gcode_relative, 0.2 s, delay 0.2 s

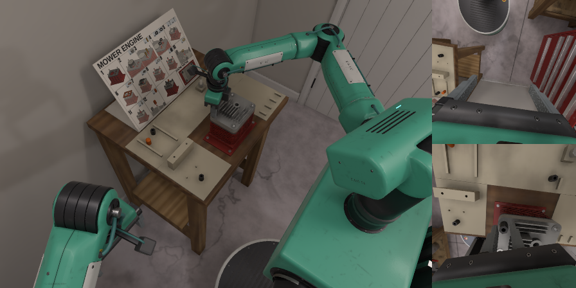R 549 -241 154, 0 1 -100, 30 -96 -1, 24. L 420 298 329, 0 0 -100, 0 100 0, 110. Base. Camera 181 337 971, 29 -47 -83, -82 -58 4

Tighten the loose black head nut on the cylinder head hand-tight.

T1 G91 G1 X0.0 Y0.0 Z0.0 A0.0 B0.1 C-11.2 S0.0
T2 G91 G1 X0.0 Y0.3 Z-0.1
